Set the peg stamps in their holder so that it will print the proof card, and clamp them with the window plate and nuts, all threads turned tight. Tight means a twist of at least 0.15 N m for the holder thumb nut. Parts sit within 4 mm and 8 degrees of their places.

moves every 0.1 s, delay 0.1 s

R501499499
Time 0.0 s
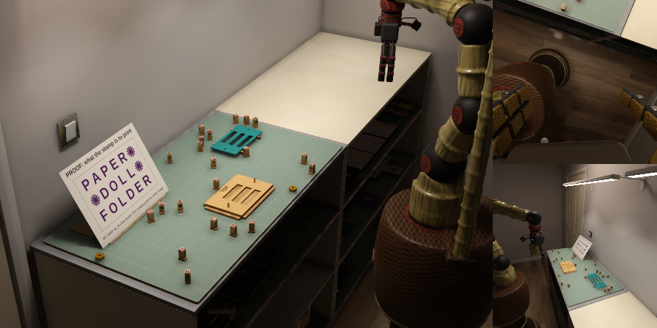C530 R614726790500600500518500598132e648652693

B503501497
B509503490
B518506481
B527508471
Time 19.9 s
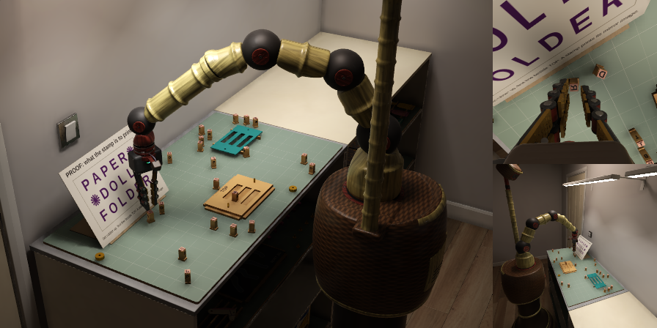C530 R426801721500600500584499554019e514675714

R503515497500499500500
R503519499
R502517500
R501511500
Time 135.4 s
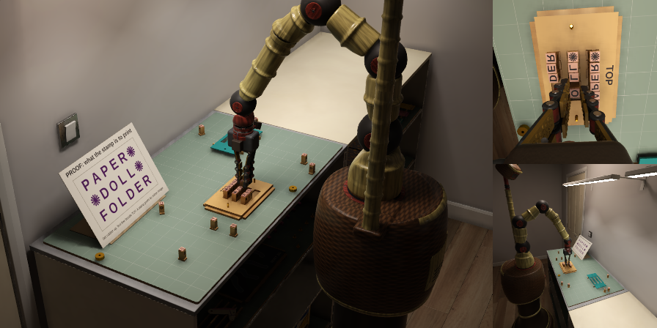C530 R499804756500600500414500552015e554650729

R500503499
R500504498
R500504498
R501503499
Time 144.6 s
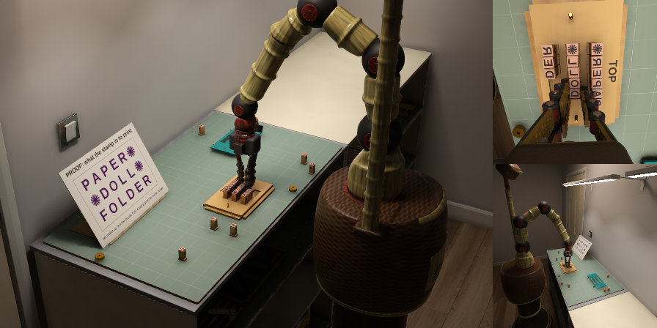C530 R501808758500600500414500552015e552652731

hold
hold
R501499500500500501510
R501499500500500501504
hold
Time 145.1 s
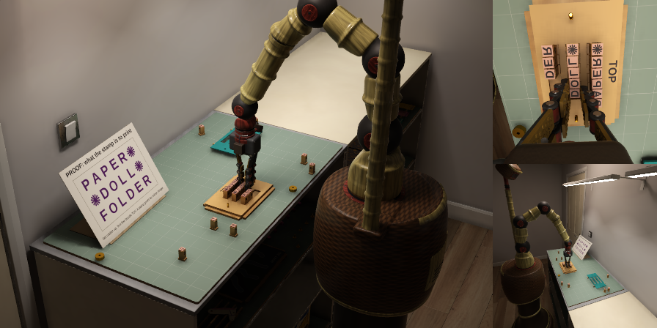C530 R501808758500600500414500551015e552652731

hold
hold
hold
R502495500
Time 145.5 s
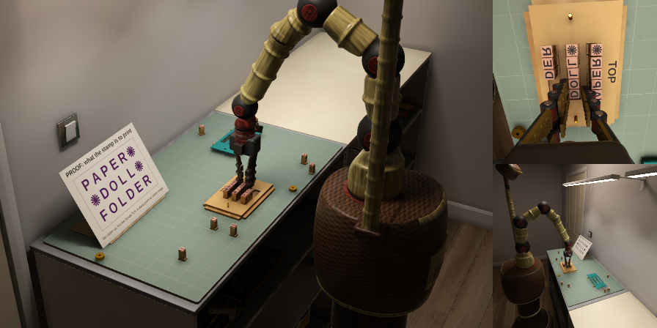C530 R501809758500600500414500552019e552652731

R502488500
R501483502
R501480504e509495497
R502484513500502500500e507498502
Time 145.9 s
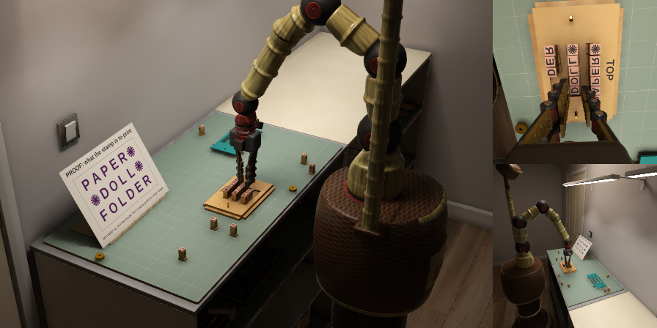C530 R501805758499600500414500552019e554650730

R504491527500504500500e502503511
R505497544500506500500
R506500558500508500500
R507500567500510500500
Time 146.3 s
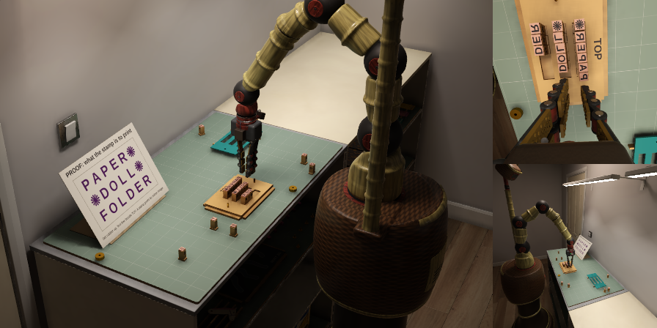C530 R502801771499600500418499557019e556650734

R509499570500511499500
R509499570501511499500
R508498570501510500500
R508499570502510500500
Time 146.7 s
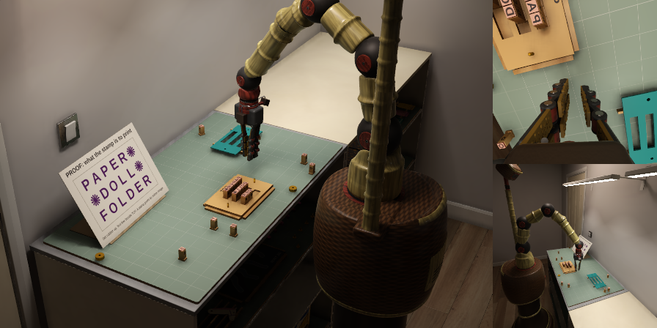C530 R505802799500600499427501568019e555655748

R508499571502510500500
R508499570501510500500
R508499570501510500500
R508499570502511500500
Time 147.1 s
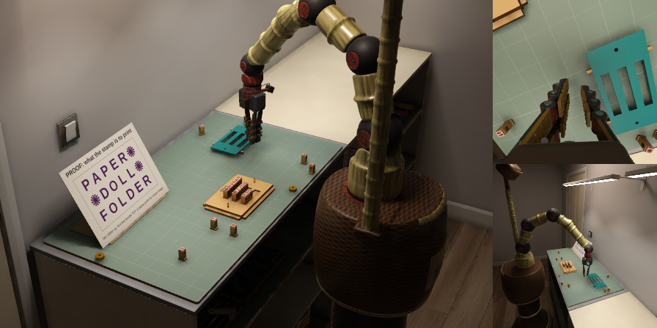C530 R508801828499600498437501578019e555662763

R507499570502511500500
R507498569502511500500
R507499569501510500500
R507499565501510500500
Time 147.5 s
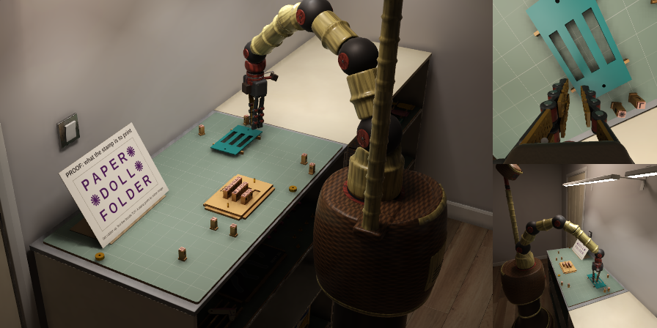C530 R511801856499600499449501586019e556674779

R506499559502509500500
R504499545502507500500
R503498528502504500500
R501497512
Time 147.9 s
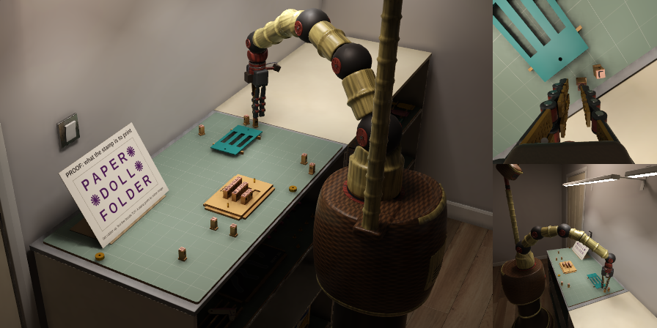C530 R513802879499600499459501591019e556688793

R500497503502501500500
hold
hold
hold
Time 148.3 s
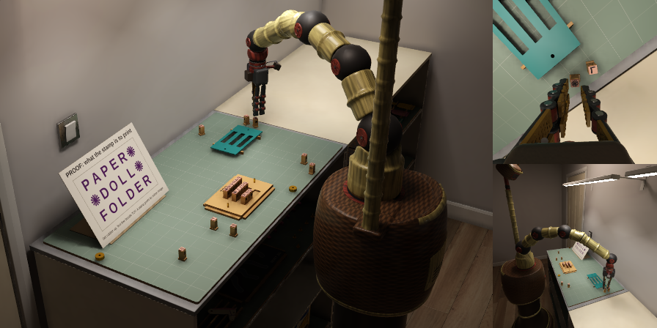C530 R513802881500600500461500592019e556690794

hold
hold
R500497497
R500497496
R500497497
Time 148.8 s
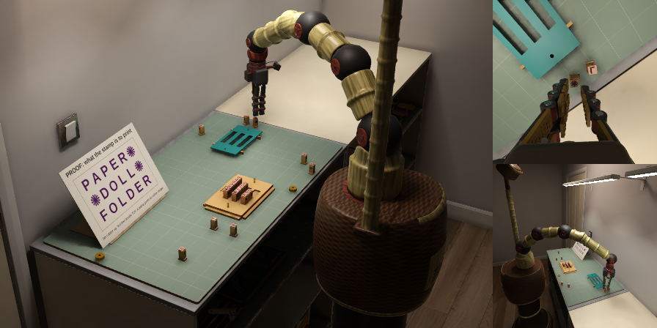C530 R513802881500600500461500592019e556690794

hold
hold
hold
R499501498500499500507
R498506498
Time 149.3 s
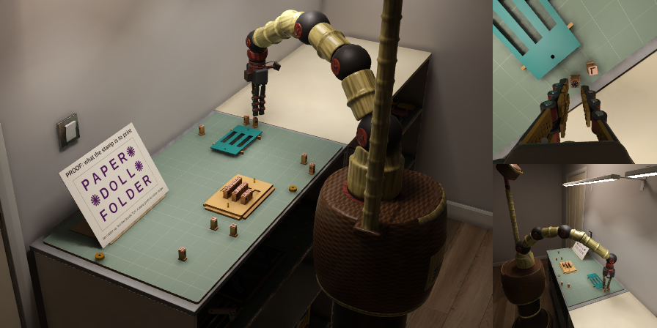C530 R513802881500600500460500592019e556690794

R498514498
R499518498
R500516498
R501510498500500500500
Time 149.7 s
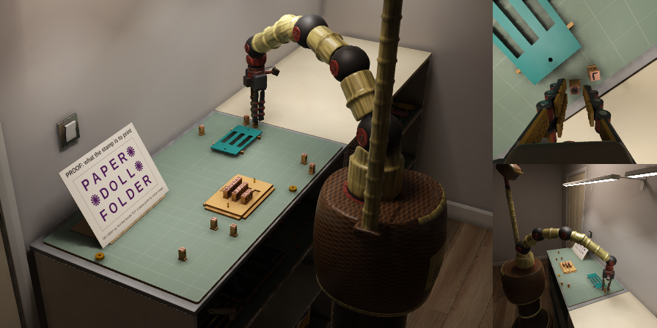C530 R512807881500600500460500592026e555693795

R501503498
hold
R500497499
hold
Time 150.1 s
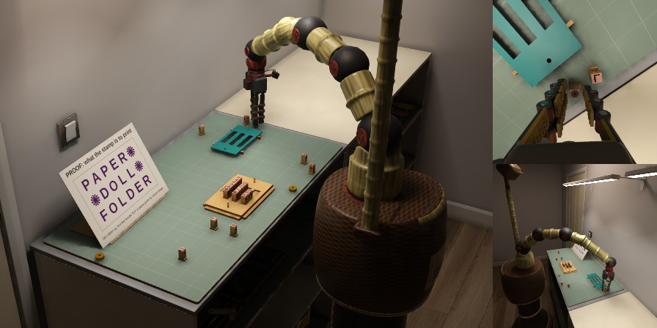C530 R512810881500600500460500592026e555695796

hold
R501498498500500500484
R501498498
hold
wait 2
